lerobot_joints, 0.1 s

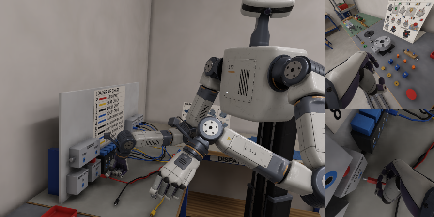R joints 12 12 -6 80 -8 -86 143, 540 -342 38, 55 10 -83, -54 -72 -44, 0, tips 17 35 107, 20 50 109, 6 46 62, -10 43 56, -22 42 51. L joints 14 32 -28 120 6 -84 79, 524 197 228, 20 -29 -93, -82 -57 0, 18, tips 17 -24 106, 17 -70 107, 6 -44 74, -10 -40 66, -22 -39 60. Torso joints 937. Base. Camera 804 788 574, -41 -90 -16, -91 41 7
{"right_j1.pos": 12.3, "right_j2.pos": 11.8, "right_j3.pos": -6.0, "right_j4.pos": 79.5, "right_j5.pos": -8.4, "right_j6.pos": -85.7, "right_j7.pos": 142.9, "right_grip.pos": 0, "right_thumb_x.pos": 16.9, "right_thumb_y.pos": 34.8, "right_thumb_z.pos": 106.6, "right_index_x.pos": 19.7, "right_index_y.pos": 49.9, "right_index_z.pos": 108.7, "right_middle_x.pos": 6.4, "right_middle_y.pos": 45.5, "right_middle_z.pos": 62.1, "right_ring_x.pos": -10.1, "right_ring_y.pos": 43.3, "right_ring_z.pos": 55.5, "right_little_x.pos": -21.9, "right_little_y.pos": 41.9, "right_little_z.pos": 50.5, "left_j1.pos": 13.8, "left_j2.pos": 32.1, "left_j3.pos": -28.3, "left_j4.pos": 120.2, "left_j5.pos": 6.5, "left_j6.pos": -84.3, "left_j7.pos": 78.7, "left_grip.pos": 19, "left_thumb_x.pos": 17.2, "left_thumb_y.pos": -23.5, "left_thumb_z.pos": 106.4, "left_index_x.pos": 17.2, "left_index_y.pos": -70.1, "left_index_z.pos": 107.1, "left_middle_x.pos": 6.4, "left_middle_y.pos": -43.8, "left_middle_z.pos": 73.9, "left_ring_x.pos": -10.2, "left_ring_y.pos": -40.3, "left_ring_z.pos": 65.8, "left_little_x.pos": -21.8, "left_little_y.pos": -38.7, "left_little_z.pos": 59.9, "t1.pos": 937.1, "forward.pos": 0.0, "left.pos": 0.0, "turn_left.pos": 0.0}

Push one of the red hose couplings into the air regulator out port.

{"right_j1.pos": 12.3, "right_j2.pos": 11.7, "right_j3.pos": -6.0, "right_j4.pos": 79.6, "right_j5.pos": -8.4, "right_j6.pos": -85.8, "right_j7.pos": 142.9, "right_grip.pos": 0, "right_thumb_x.pos": 18.9, "right_thumb_y.pos": 44.9, "right_thumb_z.pos": 101.5, "right_index_x.pos": 21.3, "right_index_y.pos": 38.8, "right_index_z.pos": 100.5, "right_middle_x.pos": 6.4, "right_middle_y.pos": 45.4, "right_middle_z.pos": 61.4, "right_ring_x.pos": -10.3, "right_ring_y.pos": 43.6, "right_ring_z.pos": 55.3, "right_little_x.pos": -21.2, "right_little_y.pos": 41.0, "right_little_z.pos": 51.4, "left_j1.pos": 13.8, "left_j2.pos": 32.1, "left_j3.pos": -28.3, "left_j4.pos": 120.2, "left_j5.pos": 6.5, "left_j6.pos": -84.3, "left_j7.pos": 78.7, "left_grip.pos": 19, "left_thumb_x.pos": 17.2, "left_thumb_y.pos": -22.6, "left_thumb_z.pos": 106.4, "left_index_x.pos": 17.2, "left_index_y.pos": -70.0, "left_index_z.pos": 107.2, "left_middle_x.pos": 6.2, "left_middle_y.pos": -43.9, "left_middle_z.pos": 73.5, "left_ring_x.pos": -10.2, "left_ring_y.pos": -40.5, "left_ring_z.pos": 65.4, "left_little_x.pos": -21.5, "left_little_y.pos": -38.7, "left_little_z.pos": 59.8, "t1.pos": 937.1, "forward.pos": 0.0, "left.pos": 0.0, "turn_left.pos": 0.0}
